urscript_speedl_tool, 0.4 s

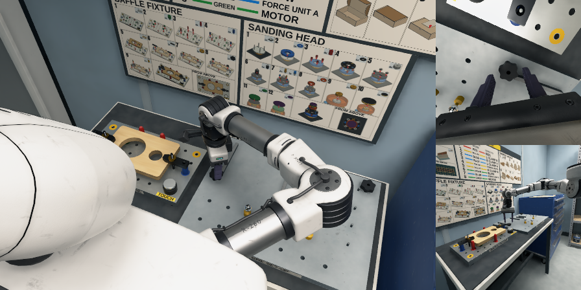R -10 817 654, 0 100 0, -21 0 98, 52. Base. Camera 887, 0 74 67, 100 0 0

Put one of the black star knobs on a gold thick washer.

speedl(in_tool([-0.004, 0.001, 0.052, 0.00, 0.00, 0.17]), a=5)
rq_move(135)
set_base([0.000, 0.000, 0.000])
